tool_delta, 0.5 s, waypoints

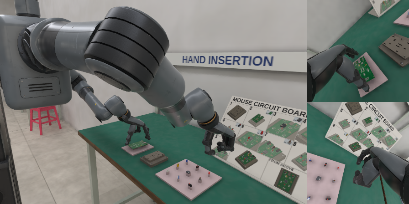R 217 330 607, 0 100 0, 92 0 39, 9, tips 17 28 108, 26 64 109, 6 44 75, -13 40 67. L -78 413 903, 0 100 0, -81 0 -58, 96, tips 17 13 122, 29 -106 123, 6 -107 125, -13 -41 67. Base. Camera 460, 0 24 97, 100 0 0

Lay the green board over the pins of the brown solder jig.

R500500500500500500501t500500500i500500500m500500500r500500500 L499499521500501501500t500500500m500500500r500501500 B500500500
